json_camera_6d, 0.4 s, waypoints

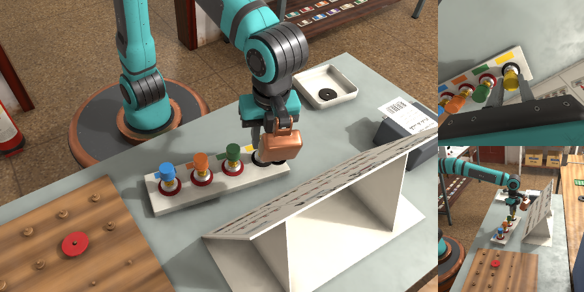R 97 -10 770, 1 65 76, 99 -11 8, 29. Camera 664, -1 -65 -76
{"arm": {"position": [0.097, -0.010, 0.770], "rotation": [-0.138, -0.754, 0.642, 0.990, -0.112, 0.082], "gripper": 0.029}}

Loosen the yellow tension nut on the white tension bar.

{"arm": {"position": [0.098, -0.010, 0.770], "rotation": [-0.946, -0.242, 0.216, 0.324, -0.725, 0.607], "gripper": 0.000}}
